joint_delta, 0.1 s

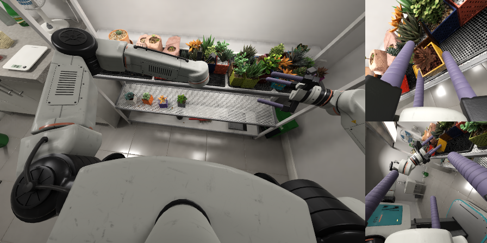R joints 131 105 44 118 -8 -60 133, 505 -299 208, 37 91 -18, 85 -41 -33, 116. L joints 95 25 73 110 4 92 42, 688 -3 104, 82 1 -57, -28 -87 -41, 69. Torso joints 722. Camera 114 5 607, 41 6 -91, 13 -99 0

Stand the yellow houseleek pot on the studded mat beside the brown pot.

R500500500501499501500500 L494438502457502514507491
